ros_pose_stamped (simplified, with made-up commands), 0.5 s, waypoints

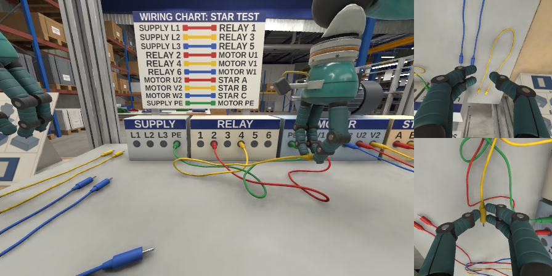R 456 -199 90, 0 -2 -100, 100 -6 1, 7, tips 0 -12 145, 12 12 147, -12 12 147. L 437 307 143, 22 -1 -98, -1 100 -1, 22, tips 0 20 145, 12 -19 147, -12 -19 146. Base. Head 0 15. Camera 199 0 185, 97 0 -26, 0 -100 0
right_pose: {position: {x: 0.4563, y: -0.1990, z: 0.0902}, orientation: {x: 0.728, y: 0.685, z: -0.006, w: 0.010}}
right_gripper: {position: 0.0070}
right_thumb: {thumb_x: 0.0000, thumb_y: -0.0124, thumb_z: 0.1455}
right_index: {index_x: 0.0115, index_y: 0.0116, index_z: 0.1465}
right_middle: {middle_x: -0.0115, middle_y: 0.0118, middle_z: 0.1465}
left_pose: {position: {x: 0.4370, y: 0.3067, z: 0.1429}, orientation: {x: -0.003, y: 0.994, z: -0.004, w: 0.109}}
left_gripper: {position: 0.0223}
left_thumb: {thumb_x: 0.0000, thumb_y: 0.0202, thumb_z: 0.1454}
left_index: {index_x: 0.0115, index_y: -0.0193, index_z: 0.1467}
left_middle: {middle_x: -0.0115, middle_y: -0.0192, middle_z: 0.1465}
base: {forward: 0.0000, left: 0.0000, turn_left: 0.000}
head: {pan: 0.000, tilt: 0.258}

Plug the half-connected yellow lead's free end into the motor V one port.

right_pose: {position: {x: 0.5083, y: -0.2555, z: 0.0933}, orientation: {x: 0.452, y: 0.892, z: -0.009, w: 0.021}}
right_gripper: {position: 0.0000}
right_thumb: {thumb_x: 0.0000, thumb_y: -0.0014, thumb_z: 0.1411}
right_index: {index_x: 0.0115, index_y: 0.0030, index_z: 0.1429}
right_middle: {middle_x: -0.0115, middle_y: 0.0041, middle_z: 0.1436}
left_pose: {position: {x: 0.4371, y: 0.3065, z: 0.1425}, orientation: {x: -0.002, y: 0.995, z: -0.004, w: 0.103}}
left_gripper: {position: 0.0225}
left_thumb: {thumb_x: 0.0000, thumb_y: 0.0196, thumb_z: 0.1452}
left_index: {index_x: 0.0115, index_y: -0.0185, index_z: 0.1466}
left_middle: {middle_x: -0.0115, middle_y: -0.0193, middle_z: 0.1464}
base: {forward: 0.0000, left: 0.0006, turn_left: 0.000}
